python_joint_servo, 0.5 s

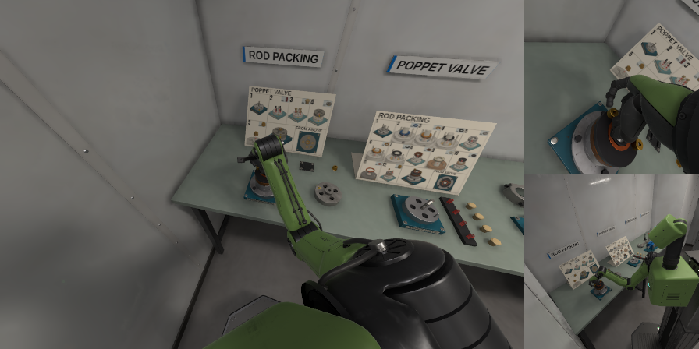R joints 25 10 109 -97 15, 569 -235 109, 2 0 -100, 96 -29 2, 4, tips 6 33 106, 29 59 108, 7 45 67, -10 42 60. Torso joints 726. Base. Head -26 49. Camera 120 -34 629, 59 -29 -75, -44 -90 0
arm.servo_j([0.431, 0.179, 1.908, -1.700, 0.270])
arm.gripper.move(0.004)
arm.move_thumb(0.006, 0.033, 0.106)
arm.move_index(0.029, 0.059, 0.108)
arm.move_middle(0.007, 0.045, 0.067)
arm.move_ring(-0.010, 0.042, 0.060)
torso.move(0.726)
base.move(0.000, 0.000, 0.000)
head.move(-0.451, 0.849)

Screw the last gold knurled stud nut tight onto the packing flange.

arm.servo_j([0.432, 0.179, 1.906, -1.700, 0.269])
arm.gripper.move(0.000)
arm.move_thumb(0.017, 0.042, 0.103)
arm.move_index(0.023, 0.049, 0.104)
arm.move_middle(0.007, 0.045, 0.069)
arm.move_ring(-0.010, 0.042, 0.061)
